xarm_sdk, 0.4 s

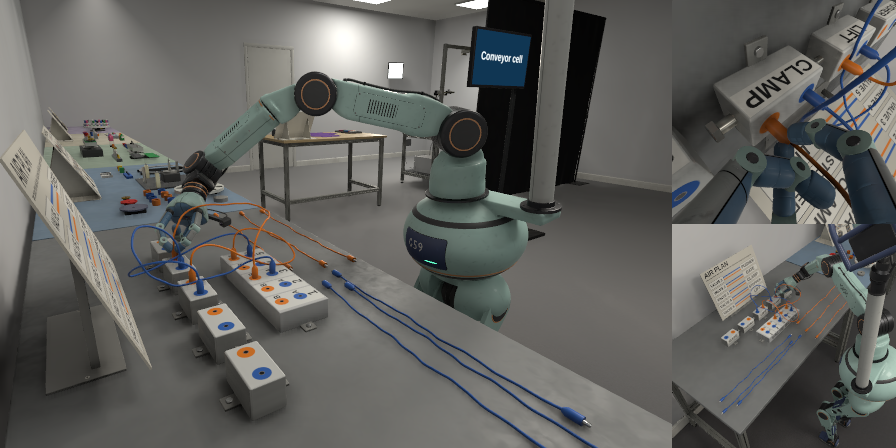R 660 -168 72, 48 68 -56, 33 45 83, 17, tips 0 28 103, 9 7 144, -9 5 143. Base. Camera 827 714 390, -53 -79 -30, -83 55 1
arm.set_servo_cartesian([660.4, -167.8, 71.6, 124.0, -0.4, 144.3])
arm.set_gripper_position(104)
arm.move_thumb(0.0, 28.4, 102.7)
arm.move_index(9.3, 6.6, 143.6)
arm.move_middle(-9.0, 5.2, 142.5)
base.move(0.0, 0.0, 0.0)

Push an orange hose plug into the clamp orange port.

arm.set_servo_cartesian([661.2, -164.9, 70.6, 124.3, -0.7, 144.3])
arm.set_gripper_position(124)
arm.move_thumb(0.0, 28.4, 102.3)
arm.move_index(-13.2, -2.6, 128.9)
arm.move_middle(13.2, -3.9, 127.9)
base.move(-0.1, 0.0, 0.0)
